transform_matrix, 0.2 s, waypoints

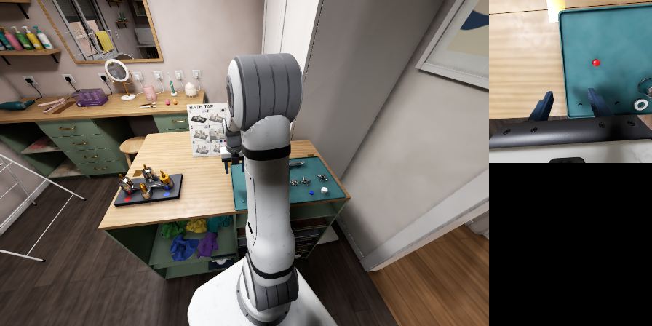R 478 -132 119, -1 1 -100, -37 -93 0, 62. Base. Head -31 43. Camera -5 107 657, 63 -38 -68, -51 -86 0
matrix: 0.930 -0.369 -0.007 0.478 -0.369 -0.930 0.006 -0.132 -0.009 -0.003 -1.000 0.119; gripper: 0.062
base: 0.000 0.000 0.000
head: -0.539 0.745

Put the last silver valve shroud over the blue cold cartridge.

matrix: 0.929 -0.369 -0.010 0.448 -0.369 -0.929 0.000 -0.178 -0.010 0.004 -1.000 0.111
head: -0.537 0.745
